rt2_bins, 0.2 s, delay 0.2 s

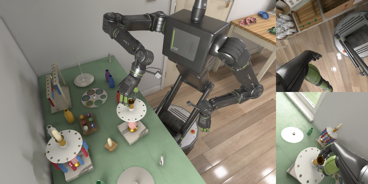R 504 8 1026, -1 0 -100, 100 -2 -1, 24, tips 15 26 124, 24 66 126, 6 64 125, -10 42 56, -22 42 51. L 85 269 698, -78 7 -62, -62 -19 76, 96, tips 15 12 123, 21 -106 124, 4 -106 125, -13 -107 122, -28 -104 102. Base. Camera 829 400 1630, -48 -50 -73, -71 70 -1

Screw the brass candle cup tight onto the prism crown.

0 127 129 129 128 126 49 231 128 128 128 128 128 128 128 128 128 128 128 128 128 128 128 128 128 128 128 128 128 0 128 128 128 128 128 128 128 128 128 128 128 128 128 128 128 128 128 128
